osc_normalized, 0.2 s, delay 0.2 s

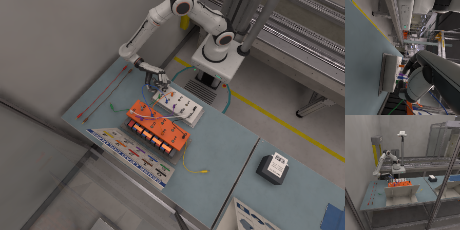R 505 -143 68, 60 62 -50, -63 76 18, 13, tips 24 42 155, 25 91 157, 8 62 105, -14 57 94, -30 56 84. Base. Camera 943 160 1113, -32 -14 -94, -53 85 5

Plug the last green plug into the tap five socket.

[-0.046, -0.044, 0.027, 0.115, 0.061, -0.313, 0.81, 0.000, 0.000, 0.000, 0.000, 0.000, 0.000, 0.000, 0.000, 0.000, 0.000, 0.000, 0.000, 0.000, 0.000, 0.000, 0.000, 0.000, 0.000]
